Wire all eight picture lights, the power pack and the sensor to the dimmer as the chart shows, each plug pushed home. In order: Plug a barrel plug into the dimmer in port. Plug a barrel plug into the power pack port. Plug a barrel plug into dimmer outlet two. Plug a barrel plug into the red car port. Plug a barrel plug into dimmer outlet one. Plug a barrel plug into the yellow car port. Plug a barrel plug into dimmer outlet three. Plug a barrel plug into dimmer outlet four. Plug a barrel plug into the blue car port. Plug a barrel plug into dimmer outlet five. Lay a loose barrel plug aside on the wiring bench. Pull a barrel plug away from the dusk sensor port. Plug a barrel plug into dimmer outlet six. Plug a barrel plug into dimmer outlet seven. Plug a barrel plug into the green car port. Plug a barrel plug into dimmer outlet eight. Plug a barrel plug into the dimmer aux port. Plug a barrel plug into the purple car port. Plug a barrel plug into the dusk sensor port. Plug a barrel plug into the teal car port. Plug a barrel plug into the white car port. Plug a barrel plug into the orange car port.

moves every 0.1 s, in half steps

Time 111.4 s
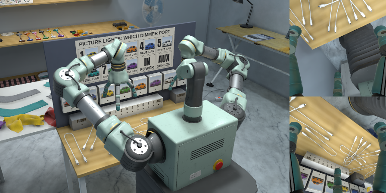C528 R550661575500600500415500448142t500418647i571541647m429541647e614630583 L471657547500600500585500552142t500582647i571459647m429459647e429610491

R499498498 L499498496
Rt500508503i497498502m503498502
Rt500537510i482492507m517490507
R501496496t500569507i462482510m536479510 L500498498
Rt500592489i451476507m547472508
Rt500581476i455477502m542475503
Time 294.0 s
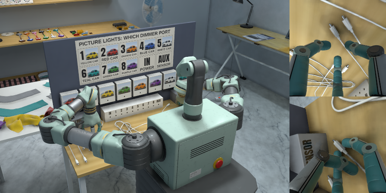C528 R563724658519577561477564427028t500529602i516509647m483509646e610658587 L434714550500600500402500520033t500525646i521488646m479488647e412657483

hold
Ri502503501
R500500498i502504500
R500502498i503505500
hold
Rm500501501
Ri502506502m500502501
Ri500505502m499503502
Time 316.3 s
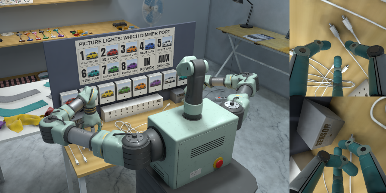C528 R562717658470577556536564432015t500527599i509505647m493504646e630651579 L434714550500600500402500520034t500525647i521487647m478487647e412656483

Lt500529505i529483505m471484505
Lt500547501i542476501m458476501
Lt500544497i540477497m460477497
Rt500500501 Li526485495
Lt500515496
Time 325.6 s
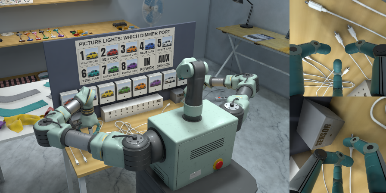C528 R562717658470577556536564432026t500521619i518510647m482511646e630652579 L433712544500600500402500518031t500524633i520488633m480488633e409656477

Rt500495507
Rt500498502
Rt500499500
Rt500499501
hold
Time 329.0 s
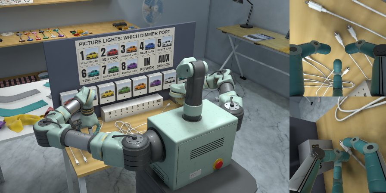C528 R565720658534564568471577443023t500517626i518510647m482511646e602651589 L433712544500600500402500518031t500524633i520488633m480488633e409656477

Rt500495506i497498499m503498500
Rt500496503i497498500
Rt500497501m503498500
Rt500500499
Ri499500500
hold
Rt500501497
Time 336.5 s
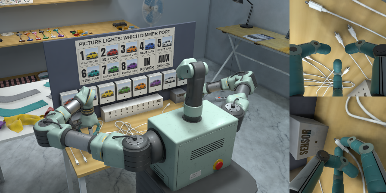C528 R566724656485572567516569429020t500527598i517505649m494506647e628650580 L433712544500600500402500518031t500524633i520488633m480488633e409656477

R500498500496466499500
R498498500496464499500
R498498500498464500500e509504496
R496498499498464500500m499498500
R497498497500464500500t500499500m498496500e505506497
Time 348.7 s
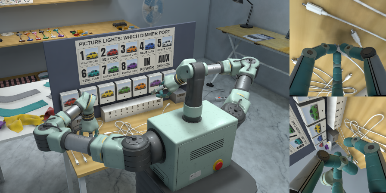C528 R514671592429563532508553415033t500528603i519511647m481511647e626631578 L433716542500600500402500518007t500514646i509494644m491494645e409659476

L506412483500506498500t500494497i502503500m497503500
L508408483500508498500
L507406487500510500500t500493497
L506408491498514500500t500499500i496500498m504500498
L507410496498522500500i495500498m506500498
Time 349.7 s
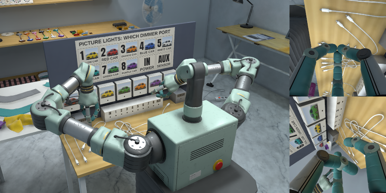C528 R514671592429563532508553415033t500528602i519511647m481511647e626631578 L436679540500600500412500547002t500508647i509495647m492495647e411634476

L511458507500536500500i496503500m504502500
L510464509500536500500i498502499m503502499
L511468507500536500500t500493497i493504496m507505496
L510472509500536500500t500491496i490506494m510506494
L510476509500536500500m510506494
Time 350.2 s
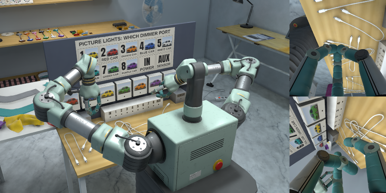C528 R514671592429563532508553415033t500528603i519511647m481511647e626631578 L438672542500600500429500570000t500506647i507495647m493496647e413627478

L510478509500536500500t500492496
L510480509502536500500
L510482509500536500500
L510486509500536500500
L510488509500536500500
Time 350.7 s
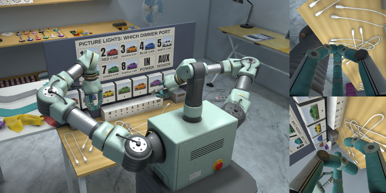C528 R514671592429563532508553416033t500528603i519511647m481511647e626631578 L440668545500600500451500587000t500506647i506495647m494496647e416623481

L510490509502536500500
L510492509502536500500
L510494509500532500500
L509496506500528500500
L507496504500518500500
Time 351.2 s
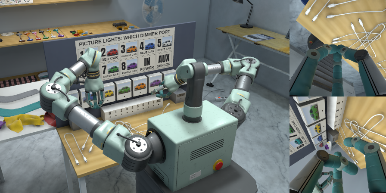C528 R514671592429563532508553415033t500528602i519511647m481511647e626631578 L443667548500600500476500597000t500506647i506495647m494496647e418621483

hold
hold
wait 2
Lt500497498i496503497m505504497
Lt500516505i514493505m486493505
Lt500546507i538479507m463479507
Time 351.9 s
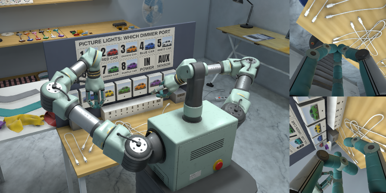C528 R514671592429563532508553415033t500528602i519511647m481511647e626631578 L443666548500600500480500598010t500513650i511493649m489494649e418621483

Lt500566501i554469502m448470503
Lt500558496i547473498m449471496
Lt500532494i531483495m466480493
Lt500516495i519489494m480489493
Lt500507497
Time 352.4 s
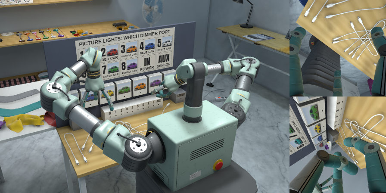C528 R514671592429563532508553415033t500528602i519511647m481511647e626631578 L443667548500600500480500598141t500579648i567461649m432461648e418621483

Lt500505498
Lt500503499
hold
Lt500497500i499501500m502501500
L496498491500494500500t500486500i491505500m510505500
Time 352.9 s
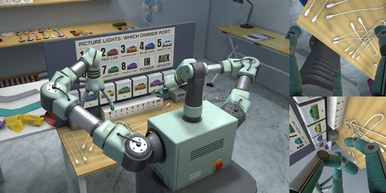C528 R514671592429563532508553415033t500528603i519511647m481511647e626631578 L443667548500600500480500598142t500581647i570460647m430460646e418621483

L488500483500486500500i490506500m511506500
L480500473500474500500t500489500i491505500m511506500
L474502463500466500500t500493500i491505499m510506500
L471506458500460500500t500495500i491505500m511506500
L469510458500458500500t500495500i490506500m511506500
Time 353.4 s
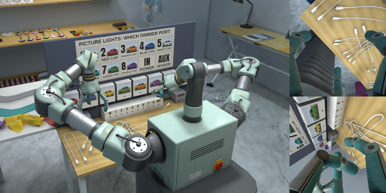C528 R514671592429563532508553415033t500528603i519511647m481511647e626631578 L438668541500600500458500591109t500565647i554469647m448470647e415622477

L470512460500458500500t500495500i490506500m511506500
L474514461500458500500t500493500i490506500m511506500
L476518462500458500500t500492500i490506500m511506499
L474522463500458500500t500491500i490506498m510506495
L475524466500458500500t500491500i490506494m510506491
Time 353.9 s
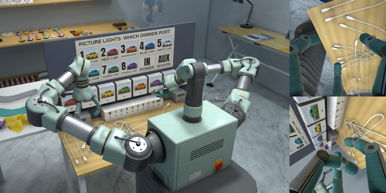C528 R514671592429563532508553415033t500528602i519511647m481511647e626631578 L432672533500600500430500572078t500554647i540477646m464479644e410627468

L477526466500458500500t500491500i490506490m511507487
L479530468500458500500t500491500i489506488m510506491
L479534468500458500500t500488493i490506491m510506494
L480536471500458500500t500488489i490506495m509505498
L482538471500458500500t500488487i491505498m505503499
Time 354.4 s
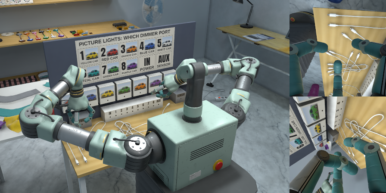C528 R514671592429563532508553415033t500528603i519511647m481511647e626631578 L427680526500600500411500545043t500537639i524486633m479488633e406634461

L484542474500458500500t500489492i495503500m504502500
L485544474500458500500t500491496i497502500
L485548476500458500500t500493499
L487548476500458500500t500495499
L488552479500458500500t500498500
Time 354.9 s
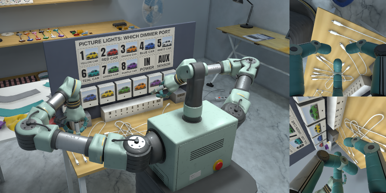C528 R514671592429563532508553415033t500528603i519511647m481511647e626631578 L423691521500600500401500513030t500525633i520489633m481489633e404642455

L490554481500458500500t500497500
L491556484500458500500
R500498498 L493558486500458500500
L497560487500458500500
L498562489500458500500
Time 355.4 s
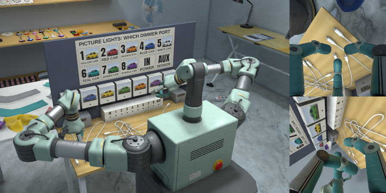C528 R514671592429563532508553415033t500528602i519511647m481511647e626631578 L422704518500600500402500480029t500522633i520489633m481489633e403651451

L500568492500460500500
L501576494500460500500
L501576496500466500500
L503570497500472500500
L503546497500482500500
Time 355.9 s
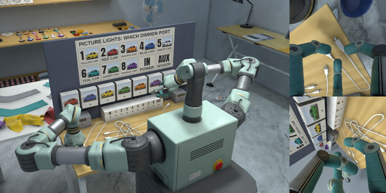C528 R514671592429563532508553415033t500528602i519511647m481511647e626631578 L422721517500600500411500454029t500522633i520489633m481489633e403661449

L503522497
L500504498
hold
hold
L500506500
L502512500
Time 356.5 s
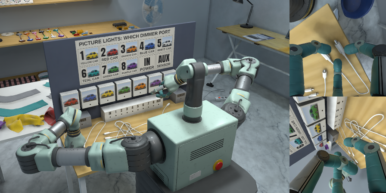C528 R514671592429563532508553416033t500528603i519511647m481511647e626631578 L421723517500600500412500452029t500522633i520489633m481489633e403663449

L502518500
L502518499
L500512498
hold
hold
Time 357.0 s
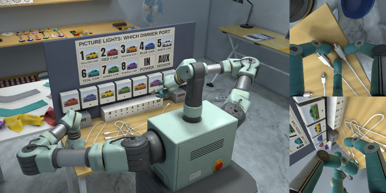C528 R514671592429563532508553416033t500528603i519511647m481511647e626631578 L421727517500600500412500452029t500522633i520489633m481489633e404665449

hold
L502500499
L500502500
hold
hold
L502498499
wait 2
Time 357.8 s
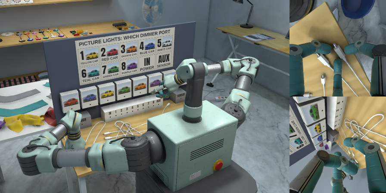C528 R514671592429563532508553416033t500528603i519511647m481511647e626631578 L422728517500600500412500452029t500522633i520489633m481489633e404665449

hold
L500500498
hold
L500500498
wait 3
L500500498
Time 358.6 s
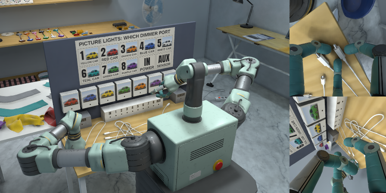C528 R514671592429563532508553416033t500528603i519511647m481511647e626631578 L421728517500600500412500452029t500522633i520489633m481489633e404666449

hold
hold
hold
L502498499
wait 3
L500500498
hold
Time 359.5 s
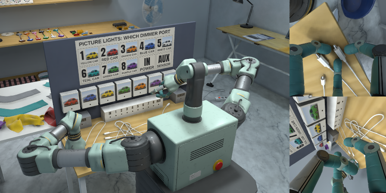C528 R514671592429563532508553416033t500528602i519511647m481511647e626631578 L421728517500600500412500452029t500522633i520489633m481489633e404666449

L500500498
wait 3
L502500499
L502502499m499500500
hold
hold
Li499500500
hold
hold
L500498500i500499500
hold
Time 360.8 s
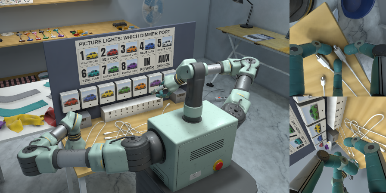C528 R514671592429563532508553416033t500528602i519511647m481511647e626631578 L422729517500600500412500452028t500522632i519489632m481489632e404666449

L500496500
L502496499
hold
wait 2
Lt500496500i497502500m504502500
Lt500495500i496503500
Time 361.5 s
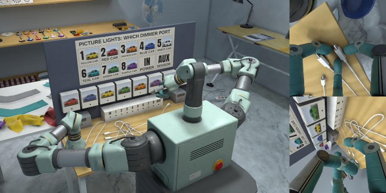C528 R514671592429563532508553416033t500528602i519511647m481511647e626631578 L422728517500600500412500452026t500520633i518489632m482490633e404666449

Lt500495500m504502500
Lt500496500i496503500m504502500
Lt500496500i496502500m504502500
Lt500501500i498501500m502501500
Lt500500498i498501498m502502498
Lt500498497i496503496m504503496
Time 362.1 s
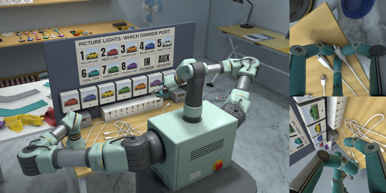C528 R514671592429563532508553416033t500528603i519511647m481511647e626631578 L422728517500600500412500452018t500517633i514492633m486491633e404666449

Li497503497
Lt500496499i498502499m502502499
Lt500497499i499502500m499500501
hold
Lm499501501
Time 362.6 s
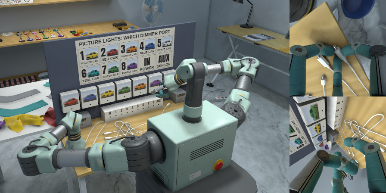C528 R514671592429563532508553416033t500528603i519511647m481511647e626631578 L422728517500600500412500452015t500516632i513492632m488492631e404666449

Li499503499
hold
L500490498
L500482498
L500476498
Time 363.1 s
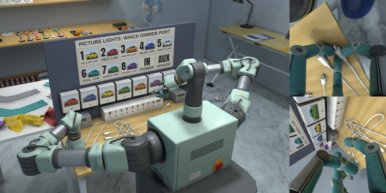C528 R514671592429563532508553415033t500528602i519511647m481511647e626631578 L421727517500600500412500452015t500517632i513492632m488493632e404665449

L500474498
L500474498
L502476499
L502484499
hold
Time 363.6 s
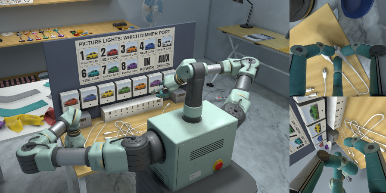C528 R514671592429563532508553416033t500528602i519511647m481511647e626631578 L422723517500600500412500452015t500516632i513493632m487493632e403663449

L500496500
hold
hold
L502482500502504500500
L501462502502508500500
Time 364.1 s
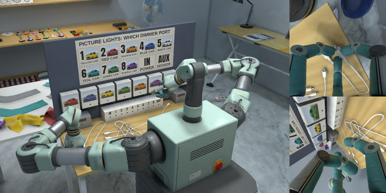C528 R514671592429563532508553416033t500528603i519511647m481511647e626631578 L421722518500600500412500453015t500516632i513493632m487493632e403663449

L503440507500512500500
L504430509500516500500
L505426513500524500500
L507430516500530500500
L508436518500532502500
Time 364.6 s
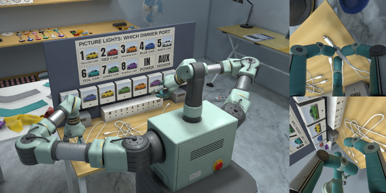C528 R514671592429563532508553416033t500528603i519511647m481511647e626631578 L422708520500600500406500467015t500516632i513493632m487493632e403655452

L508444520500534502500
L507452522500536502500
L508456520500536502500
L510460521500536502500
L512462521499536504500
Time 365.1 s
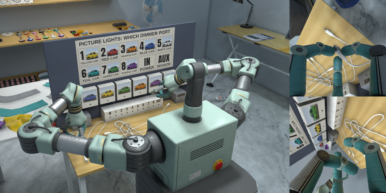C528 R514671592429563532508553415033t500528602i519511647m481511647e626631578 L424697525499600500400499494015t500516632i513493632m487493632e404647458

L510466521501536504500
L512468521501536504500
L512470519501536504500
L512472519501536504500t500497499i498502499m500502500
L512476519503536505500
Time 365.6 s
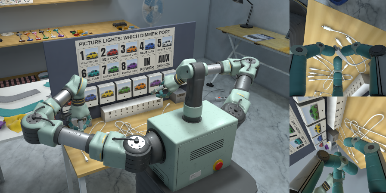C528 R514671592429563532508553416033t500528603i519511647m481511647e626631578 L426690530496600501403496522015t500516632i513493632m487493632e406641464

L512478521503536505500
L512480521503536505500
L512480519503536505500
L512484519503536505500
L512486519503536507500
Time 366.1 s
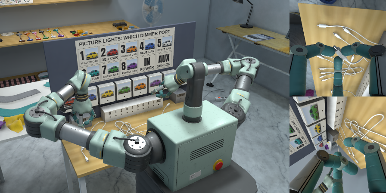C528 R514671592429563532508553415033t500528603i519511647m481511647e626631578 L428686535493600504413492548014t500516632i513492632m487493633e407637468

L512488519503536505500
L512488517505536505500m501502498
L512490517505536505500
L512490517505536505500
L514492518505536503500
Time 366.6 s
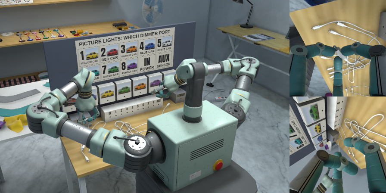C528 R514671592429563532508553415033t500528602i519511647m481511647e626631578 L430684540490599510431486571014t500516632i513492632m487493632e409635470

L512494517505534503500
L511496515505530503500
L509496512503524503500
L507496506502516500500
hold
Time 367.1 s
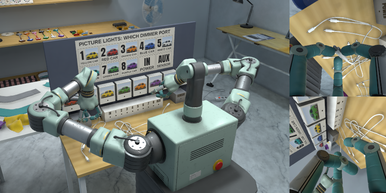C528 R514671592429563532508553415033t500528602i519511647m481511647e626631578 L433684544491599514448483584014t500516632i512492632m487493632e409635472

hold
hold
hold
R494496492500500502500 L503492505503506503500
R486494489497500503500 L504484511505516503500
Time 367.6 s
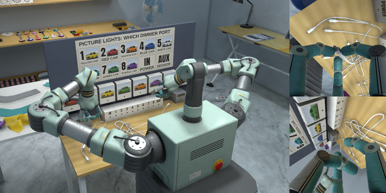C528 R513671592429562532508553415033t500528603i519511647m481511647e626631578 L433683545491598516450482585014t500516632i512492632m487493632e409635472

R479492483497500505500 L508476518507526504500
R474490480497500505500 L509470523507532504500
R470490477497500505500 L511470525509534504500
R470490477497500505500 L511470525512536503500
R470490479496500507500 L511472525512536503500
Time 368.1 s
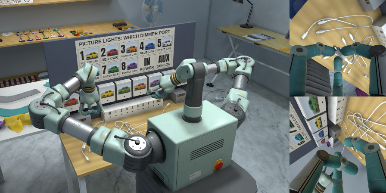C528 R507669588426560530506550414033t500528603i519511647m481511647e621630581 L435677551493597525474475593014t500516632i512492632m487493632e410632473

R470488479496500507500 L511472523512536503500
R470488477496500507500 L513474524512536503500
R470490477497500505500e469494511 L513476524514536501500
R470490477497500505500 L513478524515536499500
R470490477496500507500 L513482522515534499500
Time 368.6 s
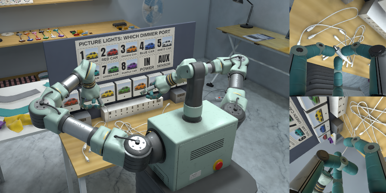C528 R500667583423557529503548412033t500528602i519511647m481511647e614629583 L438672557501594535501465594014t500516632i512492632m487493632e410632473

R470490477496500507500 L514486520513534499500
R470490477496500507500 L516490520513534499500
R470490477496500507500 L516494520513536497500
R470490477496498507500e467498509 L516494520515536497500
R470490477 L514496520515534495500
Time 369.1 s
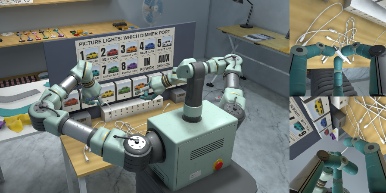C528 R493666578420554526501545411033t500528603i519511647m481511647e607630585 L441671562513590542526456586014t500516632i512493632m487493632e410635474

R470490477497500505500 L514496520513534495500
R470492477496500507500 L514500520514534493500
R470490477496500507500 L516500520514534493500
R472490477496500507500 L516500520514534493500
R472488477496500507500 L518498521514534493500
